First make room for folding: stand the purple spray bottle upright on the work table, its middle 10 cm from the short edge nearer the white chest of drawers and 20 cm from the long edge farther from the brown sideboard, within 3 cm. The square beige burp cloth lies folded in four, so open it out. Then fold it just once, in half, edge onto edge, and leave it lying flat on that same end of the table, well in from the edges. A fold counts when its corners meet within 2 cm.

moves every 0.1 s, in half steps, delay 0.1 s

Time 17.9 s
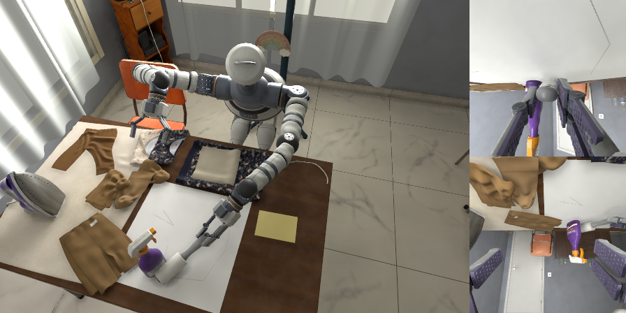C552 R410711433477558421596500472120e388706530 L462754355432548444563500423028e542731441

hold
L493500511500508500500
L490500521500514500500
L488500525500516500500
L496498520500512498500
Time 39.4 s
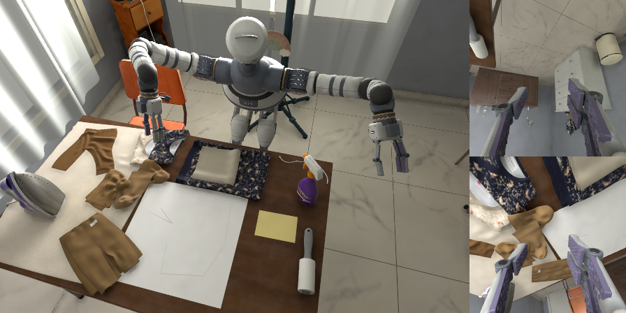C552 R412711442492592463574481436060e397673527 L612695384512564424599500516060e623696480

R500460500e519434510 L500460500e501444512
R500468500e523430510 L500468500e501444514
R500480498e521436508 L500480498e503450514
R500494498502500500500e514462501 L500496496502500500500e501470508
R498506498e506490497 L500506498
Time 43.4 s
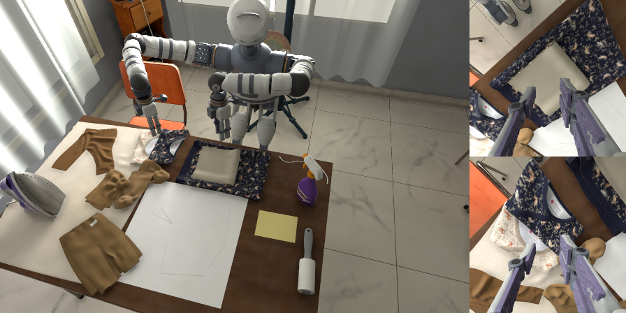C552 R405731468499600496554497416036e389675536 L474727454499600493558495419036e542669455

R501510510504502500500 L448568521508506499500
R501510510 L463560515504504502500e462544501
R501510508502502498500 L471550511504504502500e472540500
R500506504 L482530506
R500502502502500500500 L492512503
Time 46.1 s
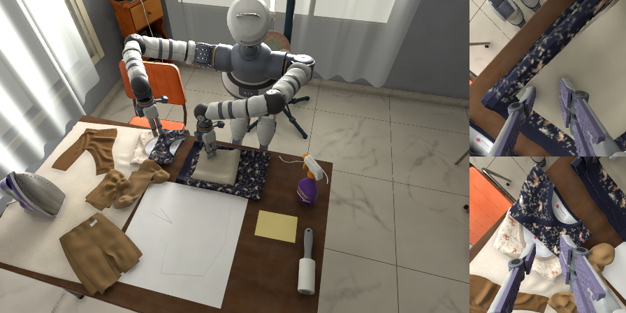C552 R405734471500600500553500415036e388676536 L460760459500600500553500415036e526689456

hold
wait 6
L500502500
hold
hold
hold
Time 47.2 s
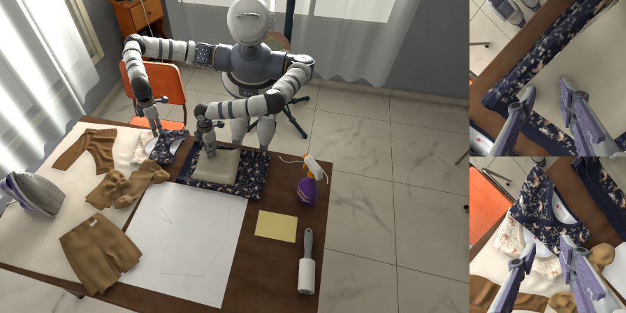C552 R405735471500600500553500415036e388676536 L460760459500600500553500415036e526689456

L500502500502500500500
L500502500504500502500
hold
hold
L500502500
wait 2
L500502500500500500490
L500502500500500500490
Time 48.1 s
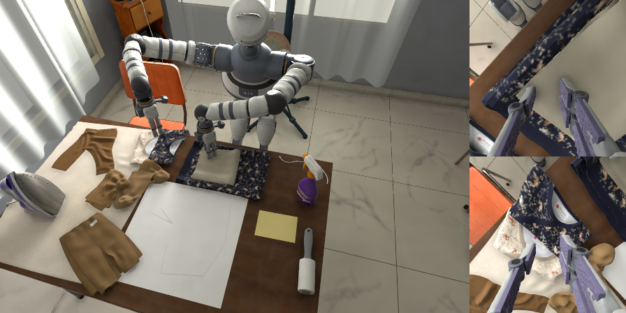C552 R405735471500600500553500415036e388676536 L460760459499600502553502415036e527689455

L500502500500500500490
L500502500500500500490
L500502500500500500490
L500502500500500500490
L500502500500500500490
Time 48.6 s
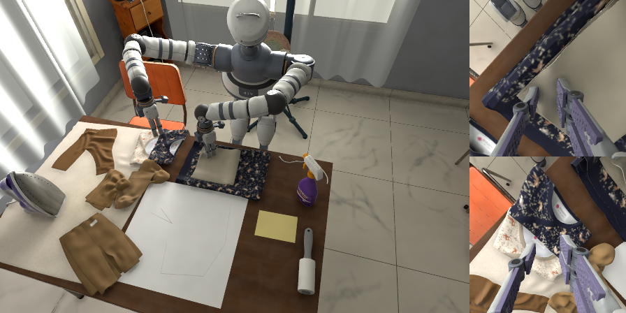C552 R405735471500600500553500415036e388676536 L460760459499600502553502415025e527689455

L500502500500500500490
L500500500500500500492
L500500500500500500492
L500502500500500500492
L500502500500500500494
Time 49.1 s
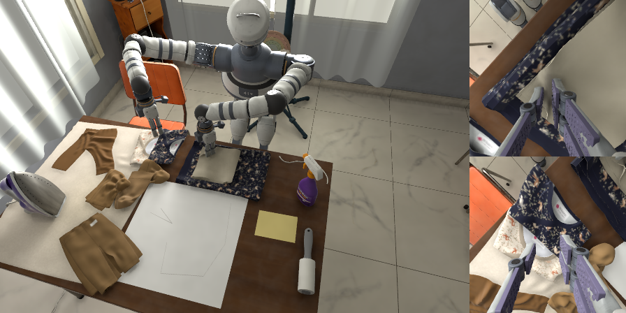C552 R405735471500600500553500415036e388676536 L460760459499600502553502415008e527689455

hold
L500500500
hold
L500500500500500500495
hold
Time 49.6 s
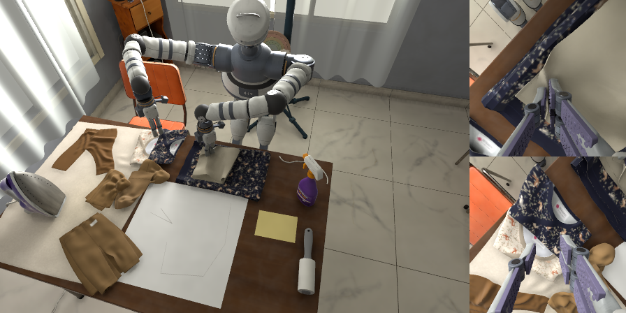C552 R405735471500600500553500415036e388676536 L460760459499600502553502415002e527689455

hold
hold
hold
hold
hold
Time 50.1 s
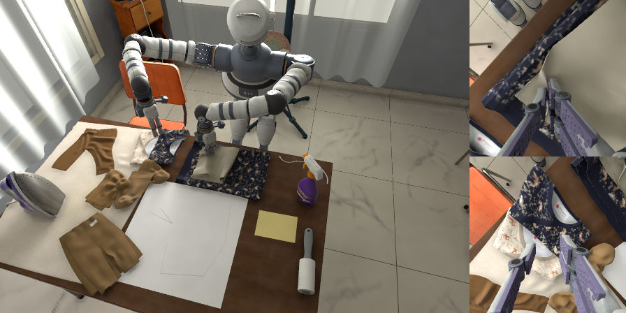C552 R405735471500600500553500415036e388676536 L460760459499600502553502415002e527689455

hold
hold
hold
hold
hold
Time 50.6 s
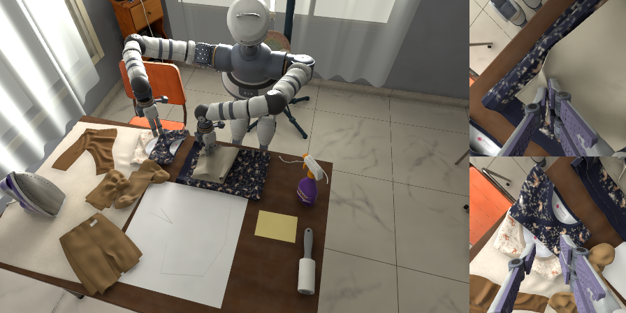C552 R405735471500600500553500415036e388676536 L460760459499600502553502415002e527689455

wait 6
R528502494 L507476489498500498500
R555504487 L512450479
R571506484 L518438474
R571510484 L520438472498500498500e522472496
R573512484 L523444466e524480494
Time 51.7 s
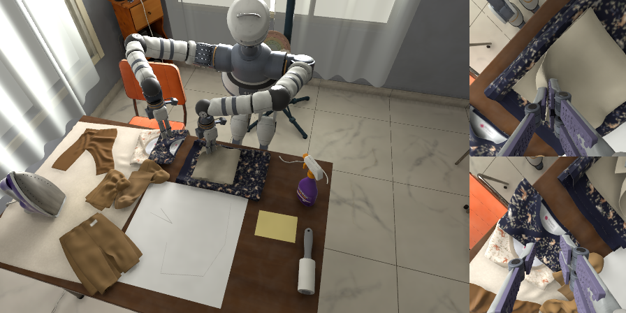C552 R417736468500600500553500415036e390673531 L463750455499600501553501415002e530684455

R573514484 L530452457502500500500
R573516484e524490454 L536466451506500503500
R573516486e524494454 L540478448510500505500
R573518486e528492453 L544490446513500507500
R571518484e532490453 L546496446513500507500
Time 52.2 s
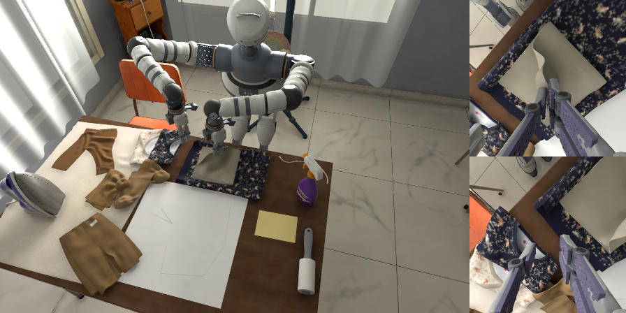C552 R436740464499600500553500415036e397669519 L472739443496600506552507415002e540681451

R569520486e534494453 L544502446513500507500
R567516486e536494455 L540498448511500507500
R557514487e533498461 L534500457508500505500
R547510490e526500470 L529500463506500503500
R526506494 L516500479504500502500
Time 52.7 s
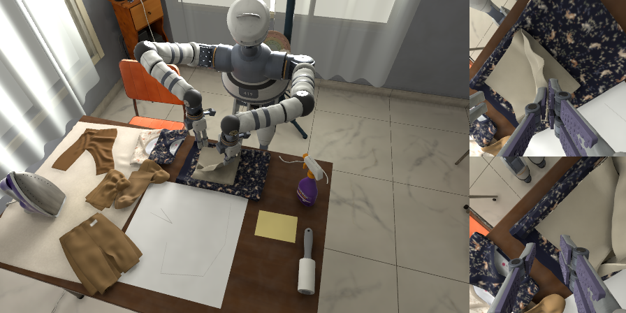C552 R454744461500600500553500415036e407667506 L483739430490598516551519416002e550685448

R508502497
hold
R500500500500500500500
hold
hold
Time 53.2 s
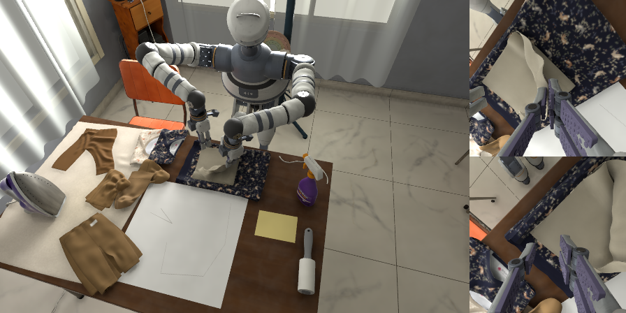C552 R456745460500600500553500415036e409667504 L485739428490598517551520417002e551686448

hold
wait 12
R512526495
R523552492
R520560494
R508550497e504524482
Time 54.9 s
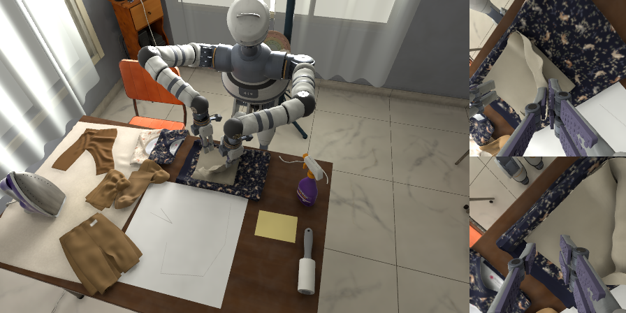C552 R459752459500600501553501415036e411669501 L485739428490598517551520417002e551686448

R500528500
R500510500
hold
hold
L500502500
hold
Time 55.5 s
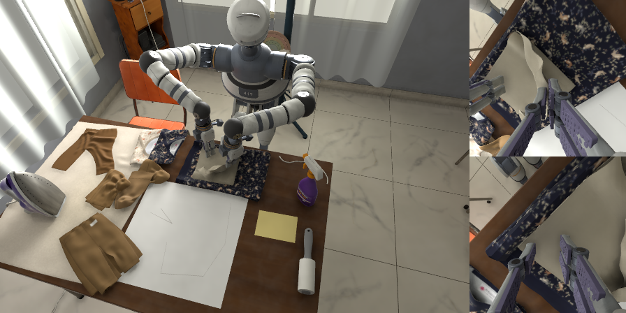C552 R459757459500600500553500415036e412672498 L485739428490598517551520417002e551686448

hold
hold
R500506500
R500510500
R500512500
R500512500
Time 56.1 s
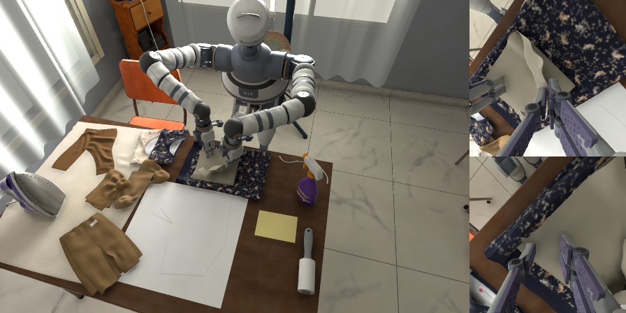C552 R459758459500600500553500415036e412673498 L485739428490598517551520417002e551686448

R500512500
R500510500
R500512500
R500500500
hold
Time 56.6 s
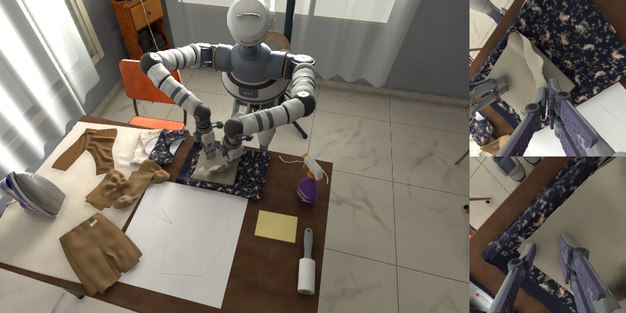C552 R459760459500600500553500415036e412674497 L485739428490598517551520417002e551686448

hold
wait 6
R500502500
R500504500502500502500
hold
hold
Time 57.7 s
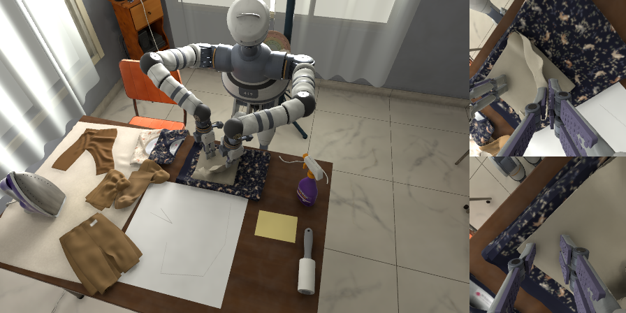C552 R459760459500600501553501415036e412673497 L485739428490598517551520417002e551686448

hold
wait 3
R500502500502500500490
R500502500502500500490
R500502498500500500490
hold
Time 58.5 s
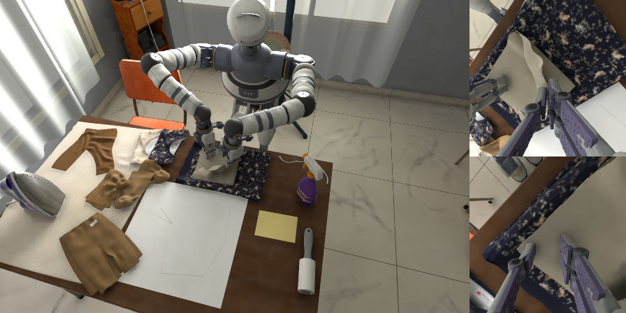C552 R459760459499600502553502415035e413673497 L485739428490598517551520417002e551686448

R500504500500500500490
R498502500500500500490
R498502500500500500490
R500502500500500502490
R500502500
R498502500500500500490
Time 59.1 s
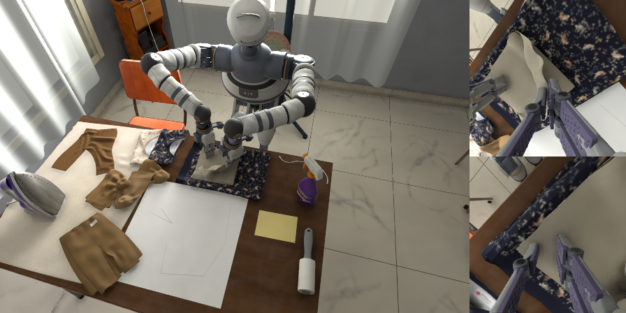C552 R459760459499600502553502415022e413673496 L485739428490598517551520417002e551686448

R498502500500500500492
R500502500500500500492
R500502500500500500495
hold
hold
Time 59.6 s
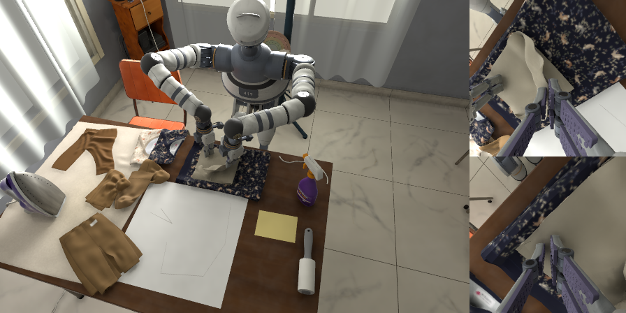C552 R459761459499600501553502415008e413673496 L485739428490598517551520417002e551686448

hold
hold
hold
hold
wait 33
R500488500
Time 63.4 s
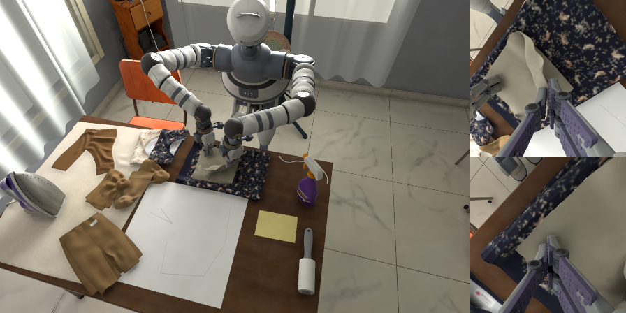C552 R459761459499600501553502415000e413673496 L485739428490598517551520417002e551686448

R500478500
R500484500
hold
hold
hold
hold
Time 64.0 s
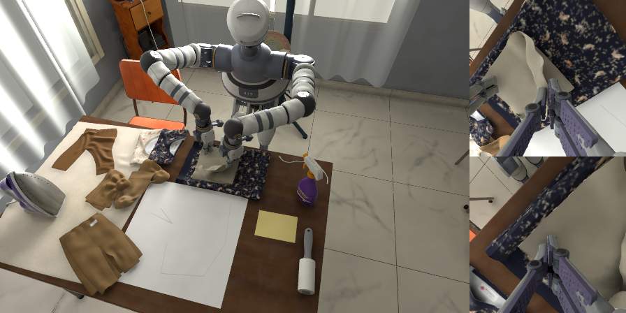C552 R459758459499600501553502415000e413672497 L485739428490598517551520417002e551686448

hold
R500500500500500500540
R500500500500500500540
R500500500500500500540
R500500500500500500540
R500500500500500500534
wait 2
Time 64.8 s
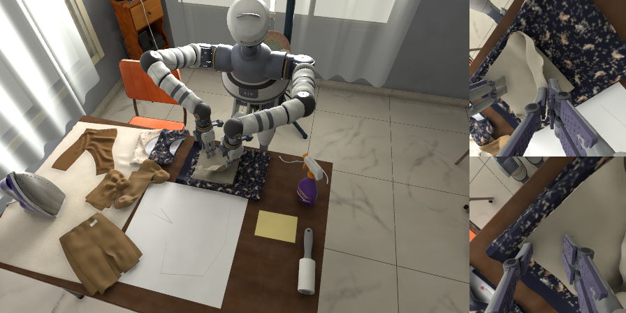C552 R459758459499600501553502415049e413672497 L485739428490598517551520417002e551686448

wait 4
R503502494
R505504490
R503504492
hold
hold
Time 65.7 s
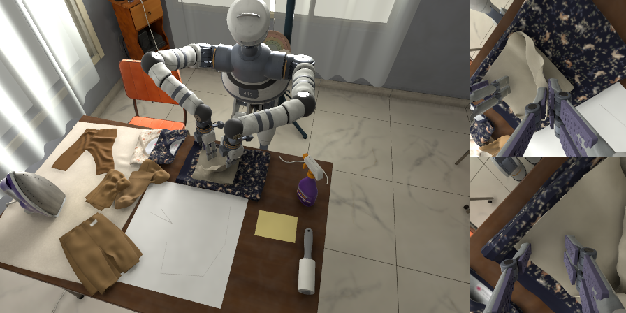C552 R460758457499600502553502415050e414672496 L485739428490598517551520417002e551686448

hold
R500502500
R500506500
R500512500
R500512500
R500512500
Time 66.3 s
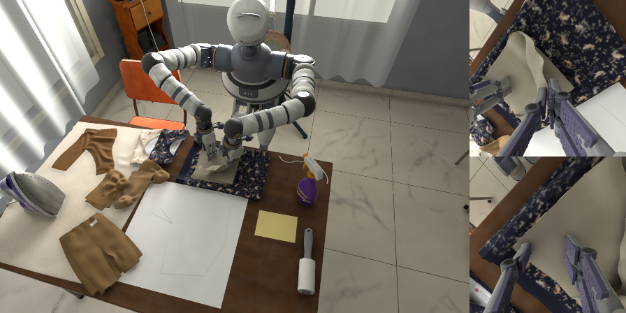C552 R460760457499600502553502415050e414673496 L485739428490598517551520417002e551686448

R500512500
R500498500
hold
hold
hold
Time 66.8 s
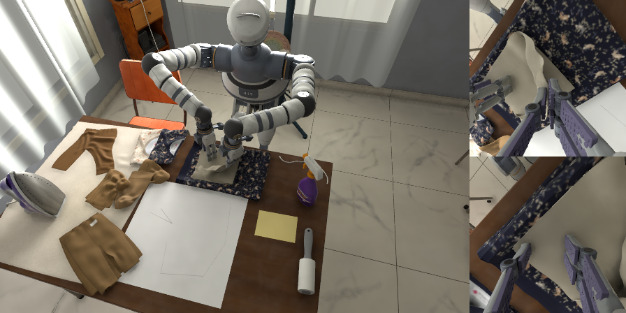C552 R460760457499600502553502415050e414673496 L485740428490598517551520417002e551686448

hold
hold
R500502500
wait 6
R500502500502500500500
hold
hold
hold
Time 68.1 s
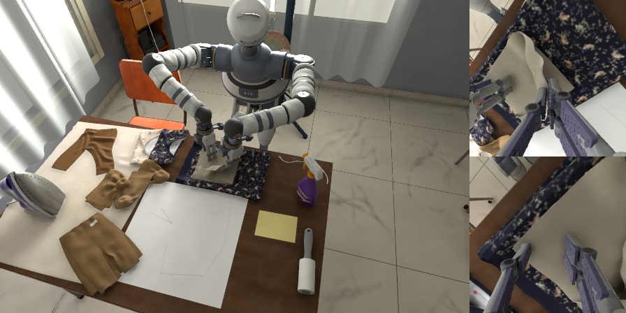C552 R460760457499600502553502415050e414673495 L485739428490598517551520417002e551686448

R500502500500500502490
R500502500500500502490
R500502500500500500490
hold
R500502500500500500490
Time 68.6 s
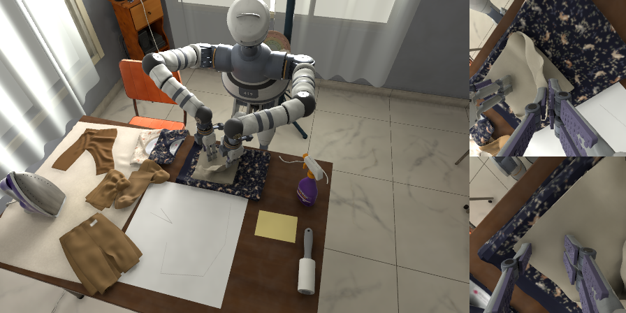C552 R460760457499600502553503415043e415673495 L485739428490598517551520417002e551686448

R498504500500500500490
R498504500500500500490
R500502502500500500490
hold
R498504500500500500490
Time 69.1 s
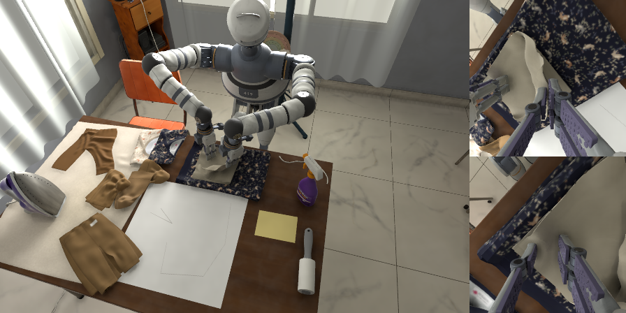C552 R460760457499600502553502415031e415673495 L485739428490598517551520417002e551686448

R498504500502500500490
R500502500502500500490
R500502500500500502490
R500502500500500502493
R500502500500500500494
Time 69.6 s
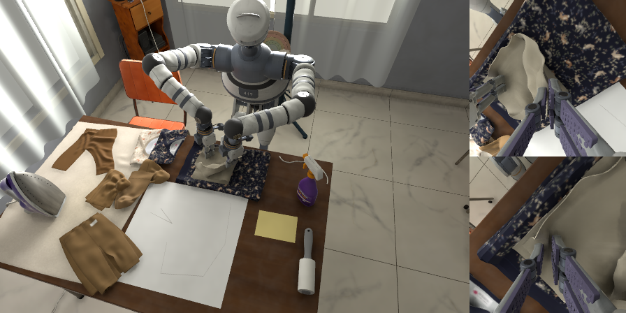C552 R460761457498600502553503415009e415673495 L485739428490598517551520417002e551686448

hold
hold
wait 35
R496476498498490500500 L506486501494500499500
R490450497496480500500 L514470501490500497500
R486428497494474503495e484472529 L522456502486500495500
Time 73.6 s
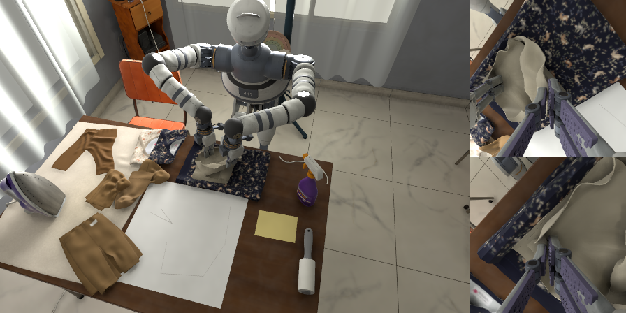C552 R460759457499600502555502416002e414672496 L485739428490598516551518416002e552685448

R486420495494472503500e483474532 L524452504483500493500
R485414493492468503500 L526448504481500494500
R484410495492466503500 L527446506481500494500
R486414499494466503500 L529448510481502494500
R488420501494466503500e490480529 L527450514483502493500e523468512
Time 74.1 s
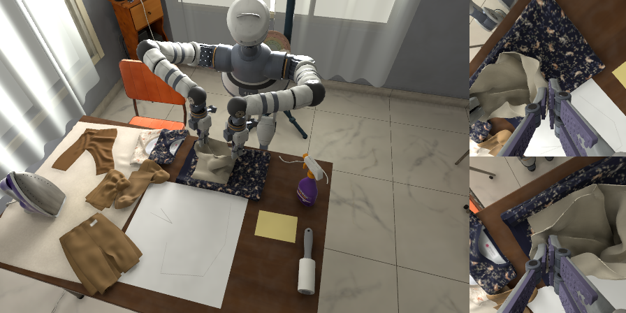C552 R456737456497600494576498435001e410664505 L492725429495600499552502415002e559674450

R492432503496464504500e494486521 L526456518490502497500
R492438505497462506500e498486518 L524460520494502499500
R494446504497464508500e499486516 L524462522496502500500
R497446506497464508500e501486514 L524462524496502500500
R497446508499464508500 L524460526496502500500
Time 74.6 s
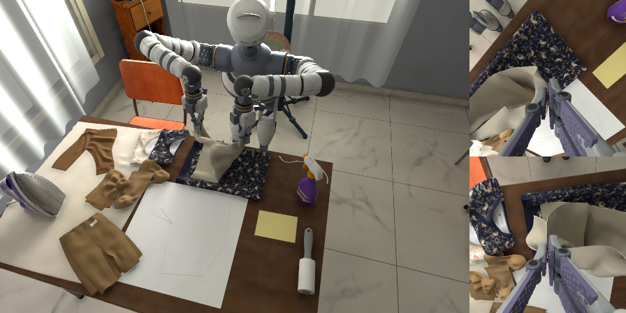C552 R453718457496599488593499463001e408659512 L499713434496599488550492414002e566667453

R497448510499464506500 L522462528496500500500
R497450510497464506500 L522462528496500500500
R499450512497464506500e495498508 L520458528496502500500
R499446516497464508500e492506505 L520454526494502501500
R499446516495466508500e497498508 L518452527494502501500
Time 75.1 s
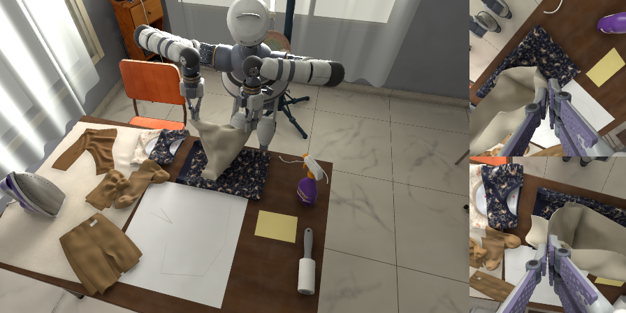C552 R453704460495598483600505497001e407656516 L505702442495598483549488414002e573660458

R502444520495466510500e501488514 L516448529492502501500
R504436524495464512500 L516440529492500501500
R504438528493466513500 L515442529492500503500
R504440528493466513500 L512440527490500503500e506476524
R504446526495468510500 L510444525490500503500e502480520
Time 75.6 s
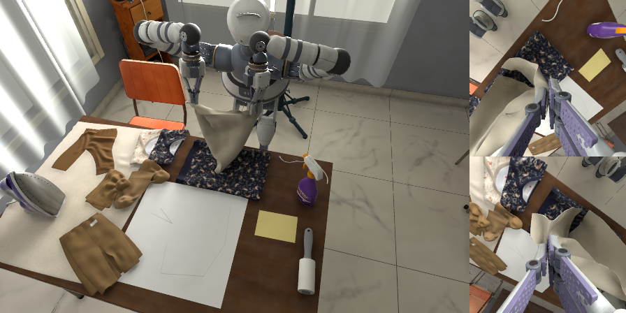C552 R453688466492597475595515529001e408653521 L509688449493597476549482415002e578653464

R504454522497474508500 L508454519494500501500
R501474512497486506500 L505474510
hold
R500500498 L500500500
L500500500498500500500
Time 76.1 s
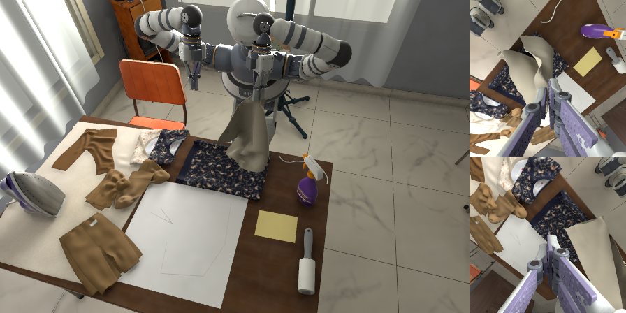C552 R454678470491595470586523545000e408651524 L511678453492595471549479415002e578650468

hold
hold
hold
hold
hold
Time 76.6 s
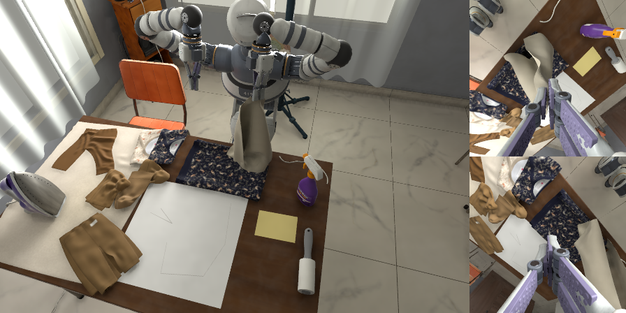C552 R454678470491595470586523545000e409650524 L511678453491595470549478416002e578650468

hold
hold
hold
hold
hold
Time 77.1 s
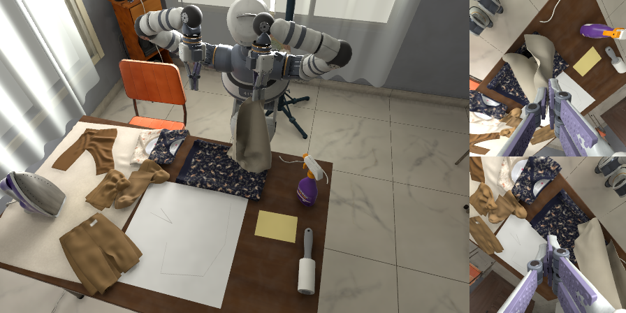C552 R454678470491595470586523545000e409650524 L511678453491595470549478416002e578650468

hold
hold
hold
hold
hold
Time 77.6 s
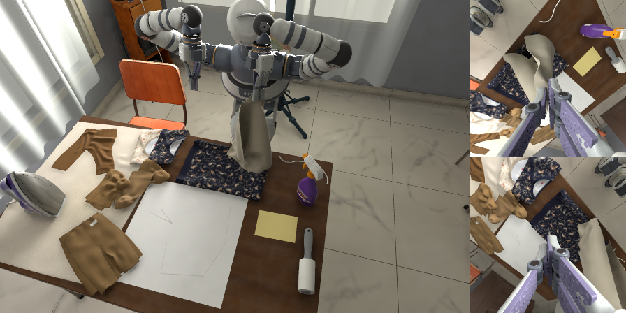C552 R454678470491595470586523545000e409650524 L511678453491595470549478416002e578650468

hold
hold
hold
hold
hold
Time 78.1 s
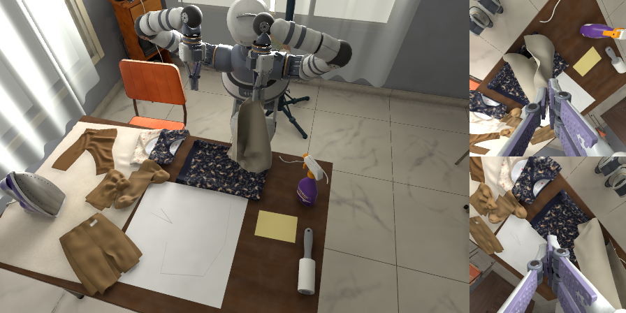C552 R454678470491595470586523545000e409650524 L511678453491595470549478416002e578650468

hold
hold
hold
hold
hold
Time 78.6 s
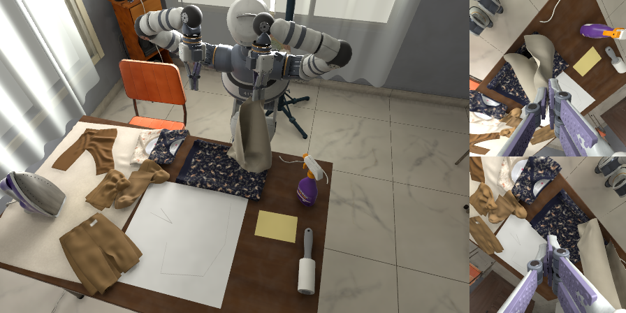C552 R454678470491595470586523545000e409650524 L511678453491595470549478416002e578650468

hold
hold
hold
hold
hold
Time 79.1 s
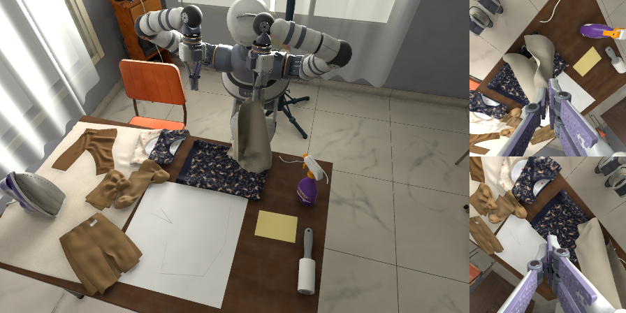C552 R454678470491595470586523545000e409650524 L511678453491595470549478416002e578650468

hold
hold
hold
hold
hold
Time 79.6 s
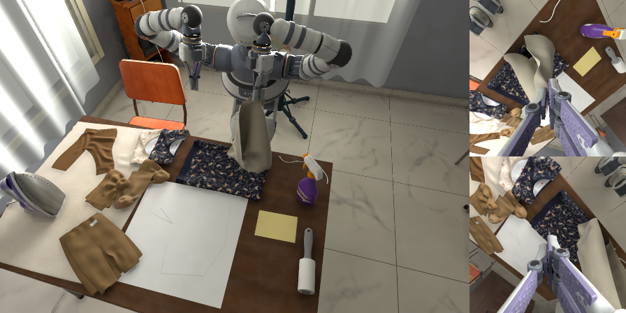C552 R454678470491595470586523545000e409650524 L511678453491595470549478416002e578650468

hold
hold
hold
hold
hold
